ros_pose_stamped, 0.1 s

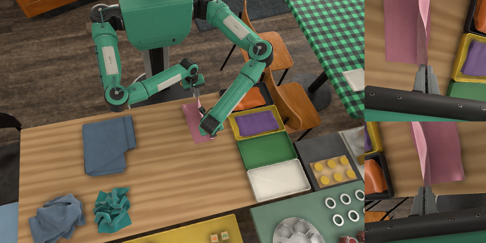R 398 141 120, 21 23 -95, 0 -97 -23, 2. L 620 159 114, -21 23 -95, 1 97 24, 2. Base. Camera 1040 -145 1293, -39 13 -91, 25 97 3
right_pose: {position: {x: 0.3983, y: 0.1407, z: 0.1202}, orientation: {x: -0.988, y: 0.012, z: -0.104, w: 0.118}}
right_gripper: {position: 0.0018}
left_pose: {position: {x: 0.6204, y: 0.1585, z: 0.1143}, orientation: {x: 0.010, y: -0.987, z: -0.119, w: 0.103}}
left_gripper: {position: 0.0019}
base: {forward: 0.0000, left: 0.0000, turn_left: 0.000}

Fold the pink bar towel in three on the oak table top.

right_pose: {position: {x: 0.3973, y: 0.1505, z: 0.1225}, orientation: {x: -0.989, y: 0.009, z: -0.105, w: 0.099}}
right_gripper: {position: 0.0030}
left_pose: {position: {x: 0.6206, y: 0.1692, z: 0.1183}, orientation: {x: 0.008, y: -0.990, z: -0.101, w: 0.102}}
left_gripper: {position: 0.0030}
base: {forward: 0.0000, left: 0.0001, turn_left: 0.000}
